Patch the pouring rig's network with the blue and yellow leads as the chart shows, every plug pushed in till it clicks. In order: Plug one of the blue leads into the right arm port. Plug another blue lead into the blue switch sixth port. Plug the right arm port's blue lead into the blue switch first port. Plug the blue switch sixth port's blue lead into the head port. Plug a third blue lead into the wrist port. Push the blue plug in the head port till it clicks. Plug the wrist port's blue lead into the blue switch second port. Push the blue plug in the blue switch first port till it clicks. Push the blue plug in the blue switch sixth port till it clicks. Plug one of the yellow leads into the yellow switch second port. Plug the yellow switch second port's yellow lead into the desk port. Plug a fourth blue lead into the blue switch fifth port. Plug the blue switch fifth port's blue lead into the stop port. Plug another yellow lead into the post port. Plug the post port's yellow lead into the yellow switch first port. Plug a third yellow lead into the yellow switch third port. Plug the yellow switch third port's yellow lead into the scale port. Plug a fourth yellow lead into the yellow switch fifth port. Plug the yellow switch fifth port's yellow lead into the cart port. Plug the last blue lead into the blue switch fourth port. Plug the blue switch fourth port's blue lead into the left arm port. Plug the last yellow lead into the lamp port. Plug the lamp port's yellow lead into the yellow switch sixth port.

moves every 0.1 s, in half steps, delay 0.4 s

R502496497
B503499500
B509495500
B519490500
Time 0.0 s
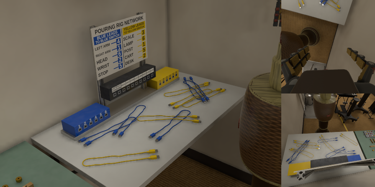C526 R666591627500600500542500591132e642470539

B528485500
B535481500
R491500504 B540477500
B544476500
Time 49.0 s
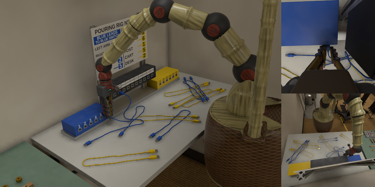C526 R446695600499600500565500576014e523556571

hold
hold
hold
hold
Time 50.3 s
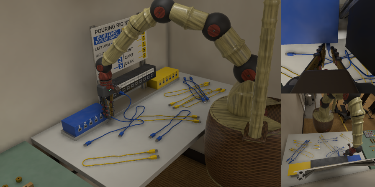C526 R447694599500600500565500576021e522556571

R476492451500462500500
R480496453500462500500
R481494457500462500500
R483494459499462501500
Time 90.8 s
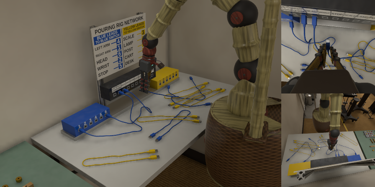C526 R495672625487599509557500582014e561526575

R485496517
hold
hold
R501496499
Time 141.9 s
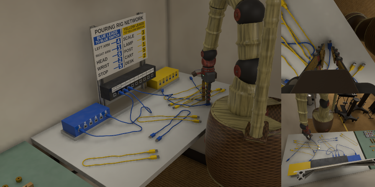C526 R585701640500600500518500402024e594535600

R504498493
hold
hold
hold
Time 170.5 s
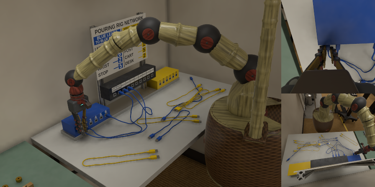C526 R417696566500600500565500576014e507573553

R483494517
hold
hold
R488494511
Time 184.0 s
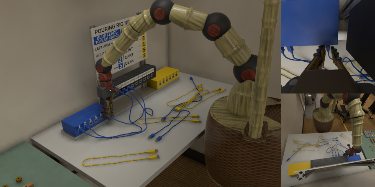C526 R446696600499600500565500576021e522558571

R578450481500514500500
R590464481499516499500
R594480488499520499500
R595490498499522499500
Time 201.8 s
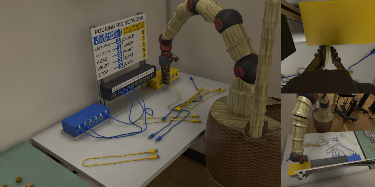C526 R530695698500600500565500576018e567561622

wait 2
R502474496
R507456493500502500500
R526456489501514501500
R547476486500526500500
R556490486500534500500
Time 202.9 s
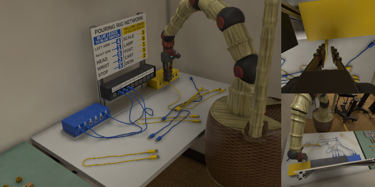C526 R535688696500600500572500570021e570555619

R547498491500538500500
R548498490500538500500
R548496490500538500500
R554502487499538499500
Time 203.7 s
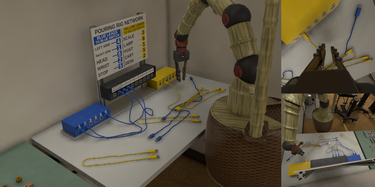C526 R555688694499600500597501523021e580550618

R557520487501538499500
R551522487501538499500
R547522486500538500500
R540524487500538500500
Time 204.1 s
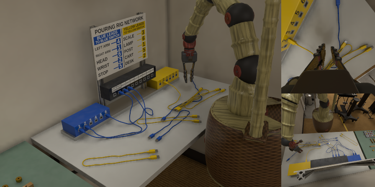C526 R565690692499600500600501500021e586549618

R533526488500536500500
R521522491501530499500
R513516493501522499500
hold
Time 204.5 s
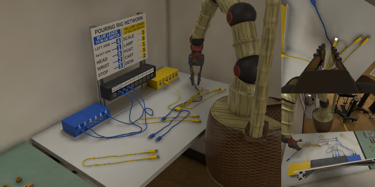C526 R578696690500600500595500469021e591550619

R503500497
R501496499500500500500
hold
hold
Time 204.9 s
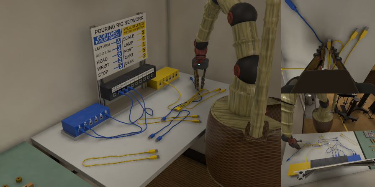C526 R583701688500600501586500450021e593552621

hold
hold
hold
hold
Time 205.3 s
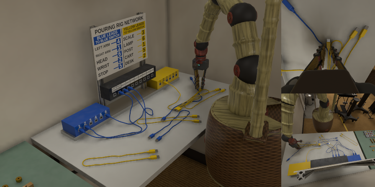C526 R583701688500600501586500448021e594552621

R502502496500502500500
R502508493500504500500
R503512492
R503510494
R502506496
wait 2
R501496499500500500487
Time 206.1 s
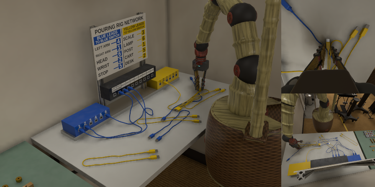C526 R583703688500600500585500447021e593553621

hold
hold
hold
hold
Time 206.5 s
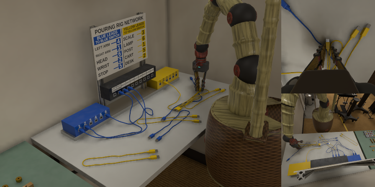C526 R583705688500600500585500447021e593554622

hold
hold
hold
hold
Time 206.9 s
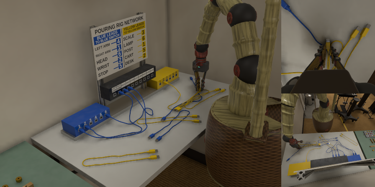C526 R583705688500600500585500447015e593554622

hold
hold
hold
R497478497500496500500
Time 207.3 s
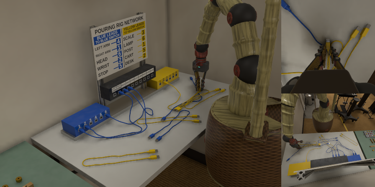C526 R583705688500600500585500447014e593554622

R496460496500488500500
R486440494500478500500
R473436487500468500500
R458440482500464500500
R447450479500462500500
R438460476499462501500
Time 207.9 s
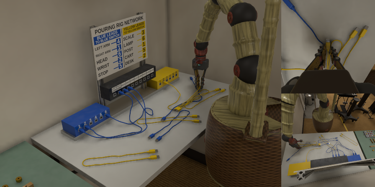C526 R583700688500600500587500452014e593552620

R433464476499462501500
R429468474500462500500
R429470474500462500500
R431472474499462501500
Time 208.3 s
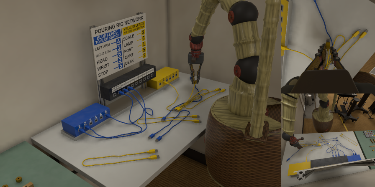C526 R573689684500600501597500475014e590544614

R434472477499462501500
R438472476499462501500
R440472474500462500500
R440472472500462500500
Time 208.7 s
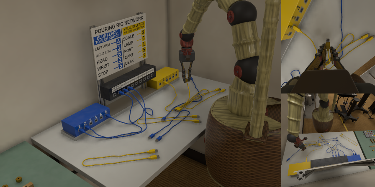C526 R558683679501600501600499502014e583540608

R440472472499462501500
R440474474499462501500
R438476479500462503500
R437480483500462500500
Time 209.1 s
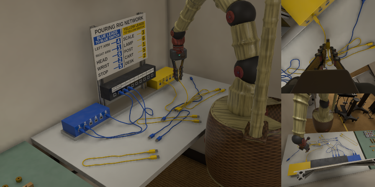C526 R545678675500600501596499529014e578538604

R435482493500462500500
R429486507500464500500
R430490517500466503500
R443494521500476503500
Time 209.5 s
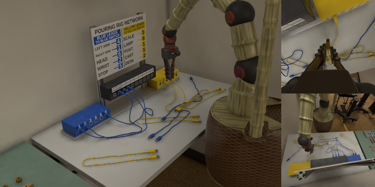C526 R533674670500600500584500554014e573536600

R463496519500484503500
R481496509
hold
hold
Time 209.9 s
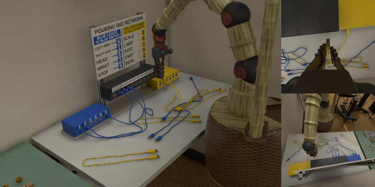C526 R518672671500600500568500573014e566539601

hold
hold
hold
hold
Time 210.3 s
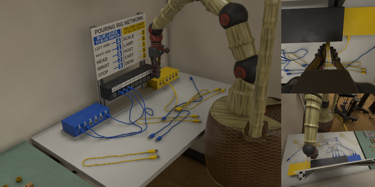C526 R514672674499600500565501576014e563541602

hold
hold
hold
hold
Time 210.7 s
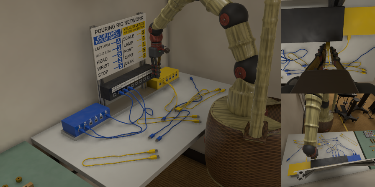C526 R514672674499600500565501576014e563541602

R501496501501498499500
R501496504501496499500
R500496503500496500500
R500496500
R499496501
R496496504
R493496504
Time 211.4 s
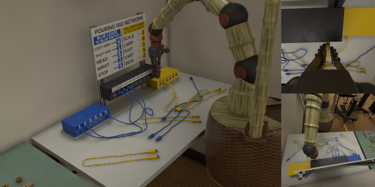C526 R514672674500600500564500577014e563542603

R491496505
R490498507
R490498510
R488496511
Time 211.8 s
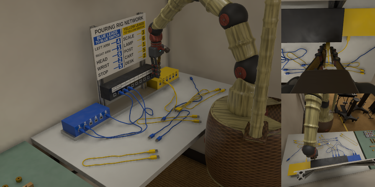C526 R514672674500600499563500577014e563542603

hold
R490496510
hold
hold
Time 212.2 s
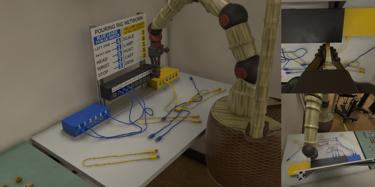C526 R514672675501600499563501577014e562543604

R496494504
R494494506
R491496508
R486496511504500504500
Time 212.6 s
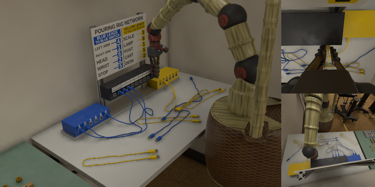C526 R513672676500600499563500578014e562544604

R483496514
R481496515
R486496514504500504500
R486496514
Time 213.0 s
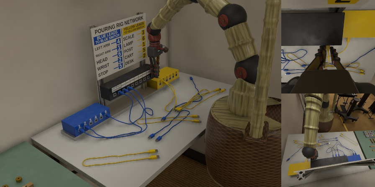C526 R513672676500600499563501578014e562544605

hold
hold
R491496508
R497496503506502503500
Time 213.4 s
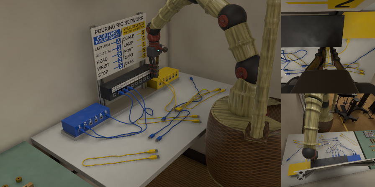C526 R512672676500600499563501578014e561545606

R501496499
R506496494501500501500
hold
R506494494
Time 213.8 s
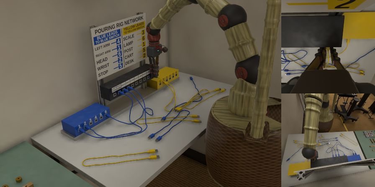C526 R512672676500600499563501578014e561545606

hold
hold
R503496497
R501496499501500499514
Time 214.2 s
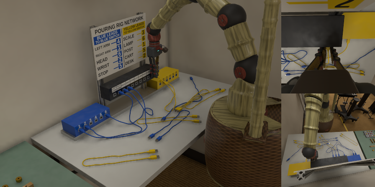C526 R512672676499600500563501578014e562544604

R501496499501500499507
hold
hold
R501496499
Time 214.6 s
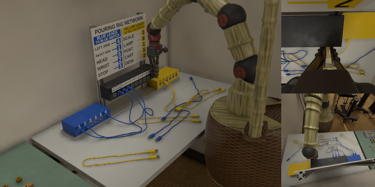C526 R512672676499600500563501578014e562543604

hold
hold
hold
hold
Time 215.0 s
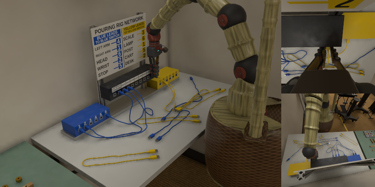C526 R512672677500600500563500578018e562544604

hold
R502476496
R507460490500498500500
R521462467500488500500
R535482441500476500500
R540496429500466500500
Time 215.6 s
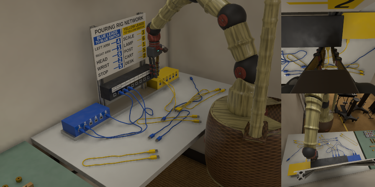C526 R512672677500600500563500578021e562544604

R537500429500462500500
R530506430500460500500
R523508434499460499500
R516512435499462499500
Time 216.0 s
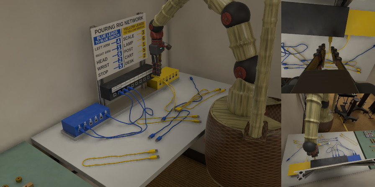C526 R517667669500600501554500584021e565537599

R510516435499462499500
R506522434499462501500
R503524436499460501500
R503528439500460500500
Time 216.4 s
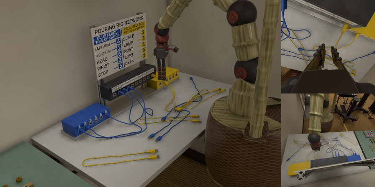C526 R522668656500600501528499596021e569531591

R500532439500460500500
R499536441499462499500
R499536441499462499500
R497536445500462500500
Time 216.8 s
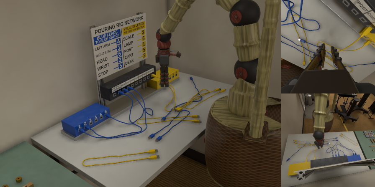C526 R523674643499600500501500600021e570529586

R497534445499460501500
R497532448499460501500
R498532449500462500500
R497530453501462501500
